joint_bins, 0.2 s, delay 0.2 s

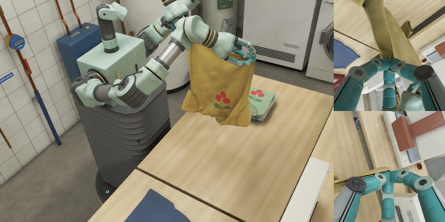R joints 113 12 -67 72 99 -87 125, 654 45 1261, 71 46 -53, 67 -68 31, 0, tips 0 -6 147, 6 4 145, -7 1 148. L joints 137 25 -71 102 -118 131 115, 394 66 1262, 54 -12 -84, 21 98 0, 0, tips 0 9 148, 7 -4 148, -7 -4 148. Torso joints 255. Base. Camera 1013 -897 1900, -47 59 -65, 83 56 -9

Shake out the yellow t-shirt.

126 124 128 130 121 134 135 62 128 128 128 128 128 128 128 128 128 128 135 129 134 129 130 128 70 128 128 128 128 128 128 128 128 128 128 128 128 128
